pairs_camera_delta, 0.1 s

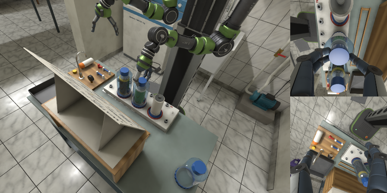R -248 -407 894, -12 64 76, 99 7 10, 126, tips 0 -75 145, 12 74 146, -12 74 146. L -16 -84 758, -12 64 76, -62 55 -56, 44, tips 0 33 146, 12 -28 147, -12 -27 147. Base. Camera 750, 12 -64 -76

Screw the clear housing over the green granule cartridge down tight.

R: position x=+0 y=+1 z=+0 rotation rx=+0.1 ry=+0.0 rz=+0.0 thumb thumb_x=+0 thumb_y=+0 thumb_z=+0 index index_x=+0 index_y=+0 index_z=+0 middle middle_x=+0 middle_y=+0 middle_z=+0 | L: position x=+0 y=+0 z=+0 grip=-18 thumb thumb_x=+0 thumb_y=-24 thumb_z=-7 index index_x=+0 index_y=+16 index_z=-4 middle middle_x=+0 middle_y=+14 middle_z=-4 | base forward=+0 left=+0 turn_left=+0.0
